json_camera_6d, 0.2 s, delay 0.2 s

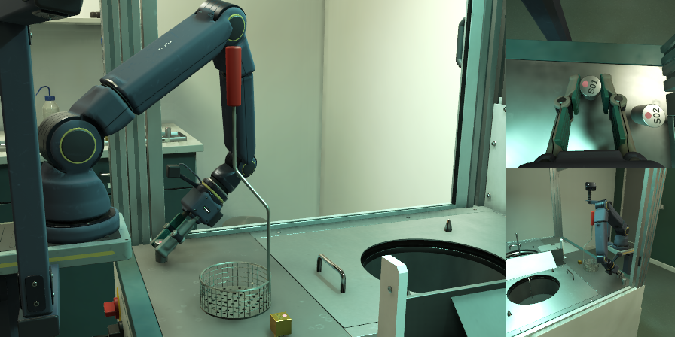R -179 152 1093, -68 72 -14, -40 -21 89, 24. Camera 425, 0 -98 -22
{"arm": {"position": [-0.179, 0.152, 1.093], "rotation": [-0.613, -0.662, -0.431, -0.405, -0.205, 0.891], "gripper": 0.024}}

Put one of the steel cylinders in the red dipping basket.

{"arm": {"position": [-0.163, 0.121, 1.074], "rotation": [-0.588, -0.655, -0.475, -0.479, -0.192, 0.857], "gripper": 0.000}}
